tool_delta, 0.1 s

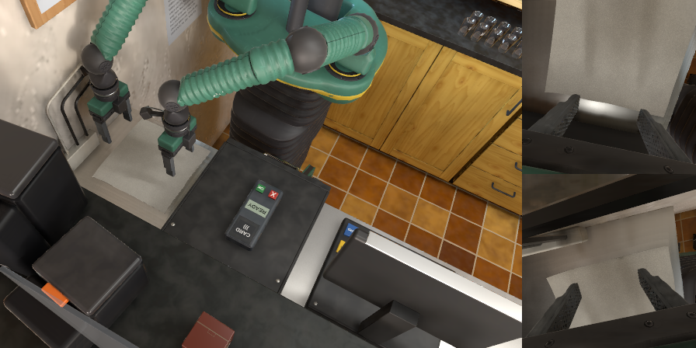R -310 969 744, 0 100 0, 46 0 89, 85. L -119 969 647, 0 100 1, 46 -1 89, 85. Base. Camera 1966, 10 84 53, 99 -11 0

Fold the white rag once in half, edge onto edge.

R499500503 L500501503 B500500500
